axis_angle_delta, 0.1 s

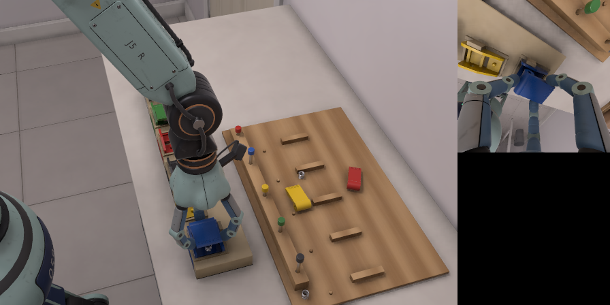R 348 -83 76, 2 -13 -99, 6 -99 13, 50, tips 0 -35 146, 28 16 147, -27 16 146. Base. Camera 273 -580 794, 16 67 -73, 97 -23 0

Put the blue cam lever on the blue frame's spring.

position: 0.1 0.1 0.0; rotation: -0.85 -0.53 0.00 0.7; gripper: 3.5; thumb: 0.0 0.4 -0.1; index: -0.7 -0.2 -0.2; middle: 0.7 -0.3 -0.2
base: 0.0 0.0 0.0
